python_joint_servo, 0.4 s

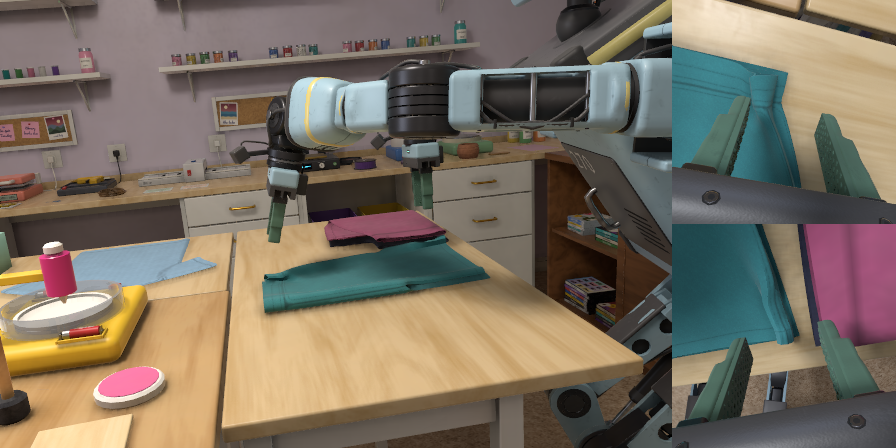R joints 123 46 -87 128 93 -88 68, 400 -154 861, -1 8 -100, 24 -97 -8, 50. L joints 127 1 -97 51 84 -81 66, 682 23 859, 25 7 -97, 25 -97 0, 50. Torso joints 322. Base. Camera 457 997 1099, 11 -97 -23, -99 -9 -9
right.servo_j([2.141, 0.801, -1.523, 2.236, 1.624, -1.531, 1.192])
right.gripper.move(0.050)
left.servo_j([2.210, 0.010, -1.700, 0.896, 1.464, -1.407, 1.156])
left.gripper.move(0.050)
torso.move(0.322)
base.move(0.000, 0.000, 0.000)

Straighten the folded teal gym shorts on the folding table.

right.servo_j([2.141, 0.785, -1.523, 2.237, 1.621, -1.535, 1.210])
right.gripper.move(0.044)
left.servo_j([2.208, 0.033, -1.697, 0.921, 1.459, -1.403, 1.162])
left.gripper.move(0.044)
